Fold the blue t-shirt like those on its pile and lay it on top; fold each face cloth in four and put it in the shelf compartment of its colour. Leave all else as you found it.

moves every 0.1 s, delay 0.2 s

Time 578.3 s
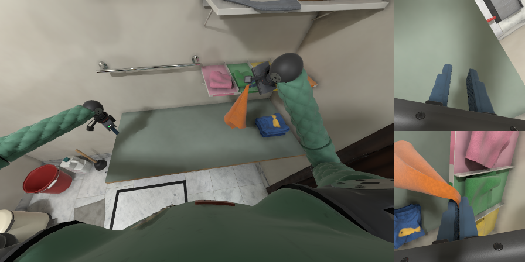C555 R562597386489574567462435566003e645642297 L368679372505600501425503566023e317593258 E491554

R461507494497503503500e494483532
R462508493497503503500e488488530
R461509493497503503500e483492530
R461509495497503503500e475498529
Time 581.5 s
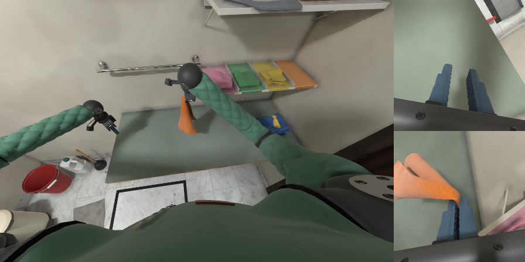C555 R490613386491584554488445583003e592645335 L369679372505600501425503566023e318593258 E491554

hold
hold
hold
hold
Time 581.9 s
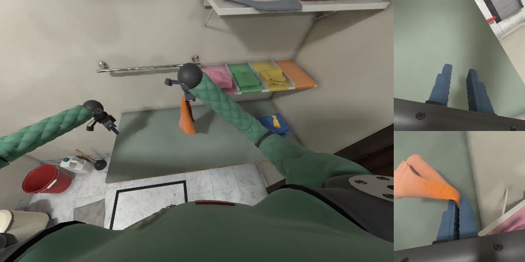C555 R490613386491584554488445583003e592645335 L369679372505600501425503566023e318593258 E491554

hold
hold
hold
hold
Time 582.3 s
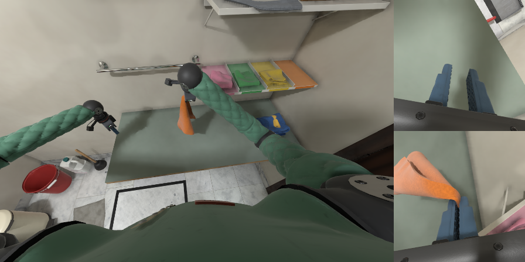C555 R490613386491584554488445583003e592645335 L369679372505600501425503566023e318593258 E491554

hold
hold
hold
hold
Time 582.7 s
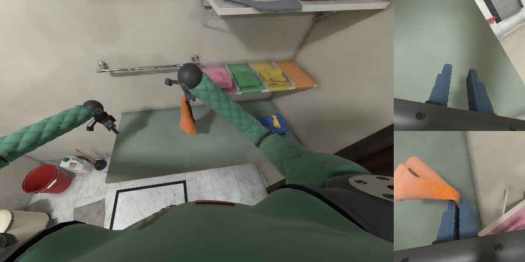C555 R490613386491584554488445583003e592645335 L369679372505600501425503566023e318593258 E491554

hold
hold
hold
hold
